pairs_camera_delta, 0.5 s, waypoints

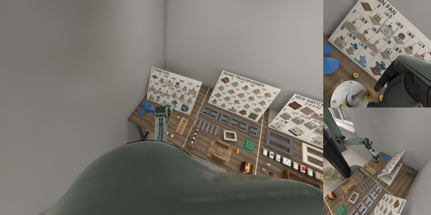R 34 53 993, 2 55 83, 37 -78 51, 14, tips 20 32 149, 20 80 150, 8 52 89, -13 49 79. Base. Head -17 57. Camera 1001, 0 -54 -84

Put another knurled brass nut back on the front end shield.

position x=+10 y=+86 z=-10 rotation rx=-8.1 ry=+24.2 rz=+17.7 grip=+1 thumb thumb_x=+0 thumb_y=-1 thumb_z=+0 index index_x=+0 index_y=+1 index_z=+0 middle middle_x=+0 middle_y=+0 middle_z=+0 ring ring_x=+0 ring_y=+0 ring_z=+0 | base forward=+0 left=+0 turn_left=+0.0
